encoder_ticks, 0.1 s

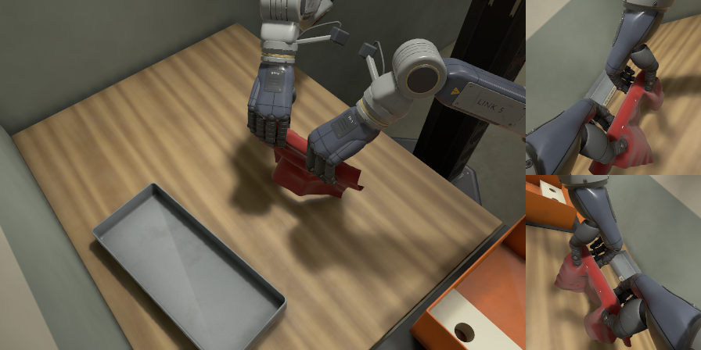R joints 10 59 -40 75 43 -83 -5, 600 -20 963, 0 0 -100, 75 66 0, 17, tips 22 34 123, 20 70 126, 3 62 125, -13 58 122, -27 60 109. L joints 32 70 -68 88 52 -77 26, 582 93 962, -1 -1 -100, -93 37 0, 18, tips 22 -28 125, 21 -66 128, 5 -55 125, -13 -50 122, -27 -52 109. Torso joints 553. Base. Camera 927 405 1574, -32 -49 -81, -80 60 -5
2160,2725,1592,2899,2537,1101,1993,17,22,34,123,20,70,126,3,62,125,-13,58,122,-27,60,109,2407,2839,1278,3051,2634,1177,2342,18,22,-28,125,21,-66,128,5,-55,125,-13,-50,122,-27,-52,109,553,0,0,2048

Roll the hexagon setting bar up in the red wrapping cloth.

2162,2725,1595,2899,2538,1104,1990,2,19,61,111,20,45,118,4,53,121,-13,58,122,-27,59,109,2410,2839,1279,3053,2636,1177,2336,3,15,-36,123,21,-52,125,4,-54,125,-13,-50,122,-27,-52,109,553,0,0,2048
